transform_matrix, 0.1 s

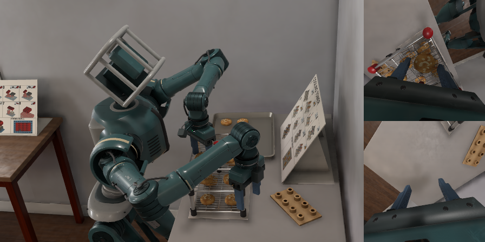R 464 -332 262, 0 0 -100, 53 85 0, 70. L 295 -59 226, 0 0 -100, -70 71 0, 68. Base. Camera 539 -1399 1127, -19 85 -49, 98 16 -11
right matrix: -0.850 0.527 -0.002 0.464 0.527 0.850 0.004 -0.332 0.004 0.003 -1.000 0.262; gripper: 0.070
left matrix: -0.710 -0.704 0.001 0.295 -0.704 0.710 0.000 -0.059 -0.001 0.000 -1.000 0.226; gripper: 0.068
base: 0.000 0.000 0.000

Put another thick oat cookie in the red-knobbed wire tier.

right matrix: -0.850 0.527 -0.001 0.463 0.527 0.850 0.004 -0.331 0.003 0.003 -1.000 0.262
left matrix: -0.710 -0.704 0.001 0.295 -0.704 0.710 0.001 -0.058 -0.001 0.000 -1.000 0.248
